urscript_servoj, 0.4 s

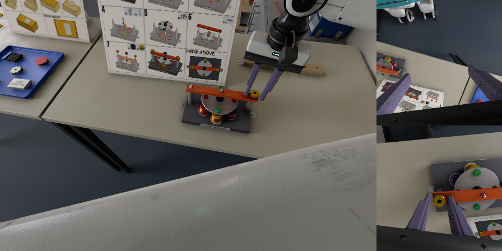R joints 82 62 -82 113 87 -92 88, 419 -292 115, 0 0 -100, 61 79 0, 35. L joints 144 31 -102 77 -48 115 -129, 397 190 483, 0 0 -100, 0 100 0, 128. Torso joints 408. Base. Head -14 60. Camera 135 -16 510, 49 -12 -87, -24 -97 0
servoj([1.4303, 1.0908, -1.4285, 1.9669, 1.5127, -1.6126, 1.5297]) # right
rq_move(185) # right
servoj([2.5056, 0.5449, -1.7857, 1.3426, -0.8343, 2.0132, -2.2591]) # left
rq_move(0) # left
set_torso([0.408])
set_base([0.000, 0.000, 0.0000])
set_head([-0.2374, 1.0471])

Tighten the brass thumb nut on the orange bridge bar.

servoj([1.4466, 1.0891, -1.4457, 1.9576, 1.5257, -1.6088, 0.6344]) # right
servoj([2.5059, 0.5436, -1.7854, 1.3390, -0.8340, 2.0153, -2.2602]) # left
set_base([0.000, 0.000, -0.0001])
